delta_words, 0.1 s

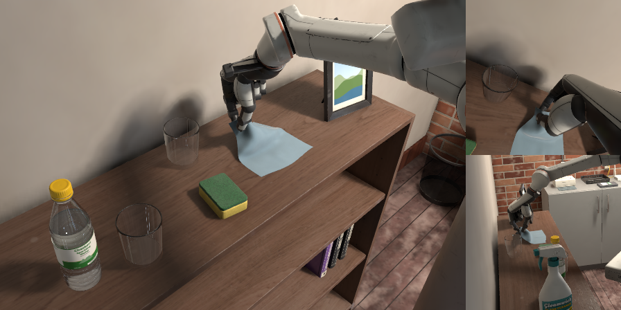R 34 609 898, 3 100 -4, -46 4 89, 0, tips 22 57 174, 24 77 175, 9 64 89, -14 61 79, -31 60 72. Camera 1631, 2 62 79, 100 -3 0

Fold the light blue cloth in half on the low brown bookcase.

R right 8 up 4 near 18 ccw 8t501506498i501494498m500500500r500500500l501499501
